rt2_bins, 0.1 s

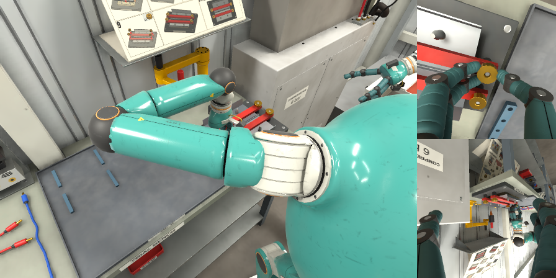R 398 -284 152, 26 79 -56, -95 31 0, 126, tips 0 -75 146, 12 74 147, -12 74 147. L 364 239 72, 0 0 -100, -57 82 0, 21, tips 0 22 145, 12 -16 147, -12 -15 147. Base. Camera -146 431 683, 64 -20 -74, -29 -96 0

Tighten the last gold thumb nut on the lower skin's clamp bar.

0 128 128 128 128 128 128 0 128 128 128 128 128 128 128 128 128 128 128 128 128 128 128 233 128 134 130 128 122 130 128 122 130 128 128 128
